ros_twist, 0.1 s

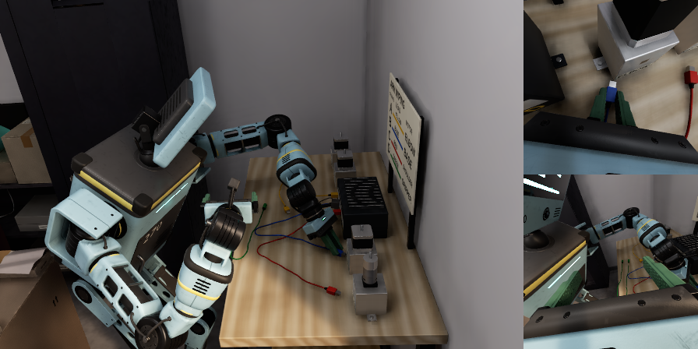R 415 -67 313, -41 89 -19, 91 41 -5, 110. L 630 169 19, 57 -14 -81, -24 -97 -1, 17. Base. Camera 950 -966 938, -39 79 -48, 91 40 -8

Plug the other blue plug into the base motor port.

right_twist: {linear: {x: 0.000, y: 0.000, z: 0.000}, angular: {x: 0.00, y: 0.00, z: 0.00}}
right_gripper: {position: 0.110}
left_twist: {linear: {x: -0.024, y: -0.005, z: 0.061}, angular: {x: 0.00, y: 0.00, z: 0.09}}
left_gripper: {position: 0.000}
cmd_vel: {linear: {x: 0.000, y: 0.000}, angular: {z: 0.00}}
